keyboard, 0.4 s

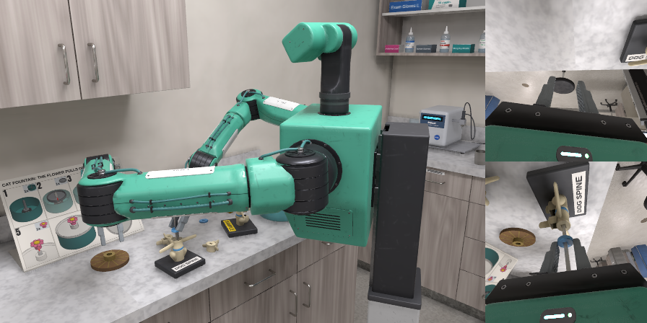R -217 542 1165, -40 82 -41, 72 0 -70, 26. L -377 524 1046, 20 89 -41, 90 0 43, 38. Base. Camera 679, -1 28 96, 100 3 0

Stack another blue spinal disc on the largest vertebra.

R> f10 x7
